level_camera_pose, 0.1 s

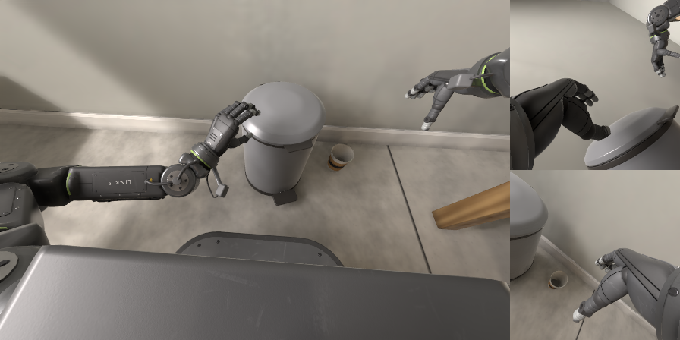R 368 311 335, 0 100 0, 7 0 100, 81, tips 13 -10 103, 18 89 104, 3 89 105, -11 90 102, -24 88 86. L -7 341 319, 67 37 64, -22 93 -30, 48, tips 13 -9 104, 18 -70 106, 3 -70 105, -10 -71 102, -23 -72 92. Camera 759, 0 87 50, 100 0 0
R592578334500600500507500600081t500500500i500500500m500500500r500500500l500500500 L498585330567537564478593470048t500500500i500500500m500500500r500500500l500500500

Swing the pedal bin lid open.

L504591322571529564481596477048m500499500l500499500
